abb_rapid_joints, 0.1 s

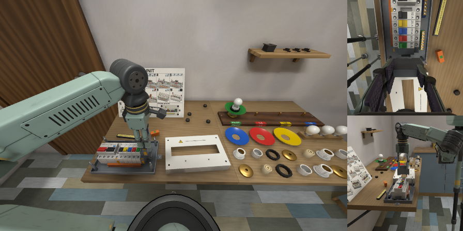R joints -93 109 61 130 57 98 46, 512 109 154, 0 0 -100, 100 -1 0, 44. Torso joints 580. Base. Head 0 42. Camera 239 0 516, 74 0 -67, 0 -100 0
MoveAbsJ [-92.9,108.8,61.2,130.4,57.0,98.0,46.0], vmax, fine, tool0;
g_MoveTo 44.0;
Set_torso [579.6];
Set_base [0.0,0.0,0.0];
Set_head [0.1,42.0];

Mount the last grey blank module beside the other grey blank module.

MoveAbsJ [-93.2,107.3,63.7,132.2,59.6,96.7,46.0], vmax, fine, tool0;
g_MoveTo 34.8;
